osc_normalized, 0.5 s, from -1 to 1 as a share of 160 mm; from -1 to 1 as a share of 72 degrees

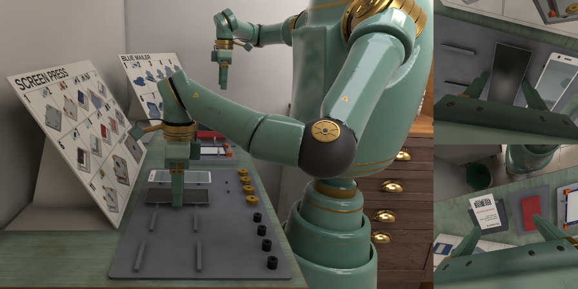R 340 -300 183, 0 0 -100, 0 100 0, 110. L 464 254 23, 0 0 -100, 0 -100 0, 73. Base. Camera 429 876 334, -6 -95 -31, -100 5 5

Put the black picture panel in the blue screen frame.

[0.000, 0.000, 0.000, 0.000, 0.000, 0.000, -1.00, -0.004, -0.002, -0.005, 0.000, 0.000, 0.000, -0.48, 0.000, 0.000, 0.000]
